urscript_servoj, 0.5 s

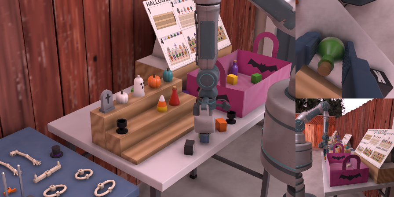R joints -27 47 136 2 -3 1, 340 157 16, 0 0 -100, -41 91 0, 42. Torso joints 208. Base. Camera -345 1408 861, 54 -72 -43, -80 -60 -1
servoj([-0.4710, 0.8225, 2.3689, 0.0374, -0.0493, 0.0095])
rq_move(136)
set_torso([0.208])
set_base([0.000, 0.000, 0.0000])

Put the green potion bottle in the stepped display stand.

servoj([-0.4750, 0.6890, 2.4061, -0.0280, 0.0468, 0.0790])
rq_move(160)
set_base([0.000, 0.000, 0.0001])
